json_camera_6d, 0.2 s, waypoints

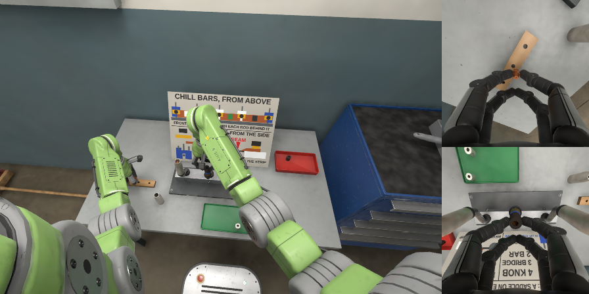R -51 66 786, 0 57 82, -100 -7 5, 15, tips 18 -15 146, 18 16 146, -18 7 146, -18 -4 146. L -395 144 894, 0 57 82, 41 75 -52, 9, tips 19 14 146, 18 -11 147, -18 -6 145, -18 6 145. Base. Head 5 55. Camera 1643, 0 -57 -82
{"right": {"position": [-0.051, 0.066, 0.786], "rotation": [-0.084, 0.819, -0.567, -0.996, -0.068, 0.050], "gripper": 0.015, "thumb": [0.018, -0.015, 0.146], "index": [0.018, 0.016, 0.146], "middle": [-0.018, 0.007, 0.146], "ring": [-0.018, -0.004, 0.146]}, "left": {"position": [-0.395, 0.144, 0.894], "rotation": [0.910, -0.340, 0.236, 0.414, 0.749, -0.517], "gripper": 0.009, "thumb": [0.019, 0.014, 0.146], "index": [0.018, -0.011, 0.147], "middle": [-0.018, -0.006, 0.145], "ring": [-0.018, 0.006, 0.145]}, "base": [0.000, 0.000, 0.000], "head": [0.086, 0.959]}

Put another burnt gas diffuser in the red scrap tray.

{"right": {"position": [-0.051, 0.065, 0.785], "rotation": [-0.084, 0.819, -0.567, -0.996, -0.068, 0.050], "gripper": 0.000, "thumb": [0.018, -0.008, 0.144], "index": [0.018, 0.007, 0.143], "middle": [-0.018, -0.001, 0.142], "ring": [-0.018, 0.005, 0.142]}, "left": {"position": [-0.395, 0.144, 0.894], "rotation": [0.910, -0.340, 0.237, 0.414, 0.749, -0.517], "gripper": 0.000, "thumb": [0.019, 0.004, 0.142], "index": [0.018, 0.002, 0.142], "middle": [-0.018, 0.006, 0.140], "ring": [-0.018, -0.006, 0.140]}, "base": [0.000, 0.000, 0.000], "head": [0.087, 0.959]}
